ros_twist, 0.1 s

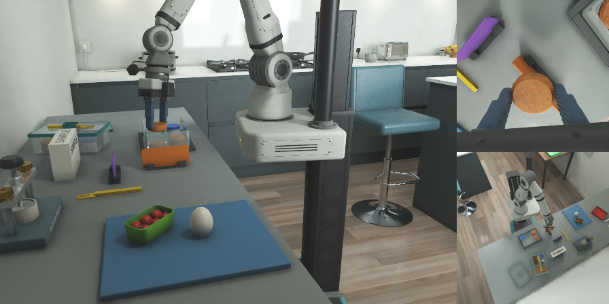R 415 220 125, 7 15 -99, -45 -88 -16, 55. Base. Camera 291 1267 383, -7 -95 -32, -100 7 -2

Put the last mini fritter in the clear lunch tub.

twist: {linear: {x: 0.020, y: -0.192, z: 0.005}, angular: {x: 0.00, y: 0.00, z: 0.00}}
gripper: {position: 0.053}
cmd_vel: {linear: {x: 0.000, y: 0.000}, angular: {z: 0.00}}
